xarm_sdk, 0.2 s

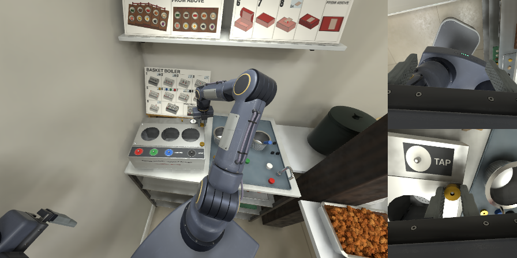R 386 -517 159, 0 0 -100, -61 -80 0, 25. L 251 157 381, 0 0 -100, 34 -94 0, 110. Base. Head -47 48. Camera 25 -58 766, 46 -49 -74, -73 -68 0
right.set_servo_cartesian([386.4, -517.2, 158.9, -179.8, -0.1, -37.2])
right.set_gripper_position(192)
left.set_servo_cartesian([250.9, 156.7, 381.1, 179.9, -0.1, 19.8])
left.set_gripper_position(850)
base.move(0.0, 0.0, 0.0)
head.move(-47.0, 48.1)

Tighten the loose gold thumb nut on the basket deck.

right.set_servo_cartesian([386.0, -517.5, 158.1, -179.8, 0.0, -65.7])
right.set_gripper_position(102)
left.set_servo_cartesian([250.7, 156.5, 381.2, 179.9, -0.1, 19.8])
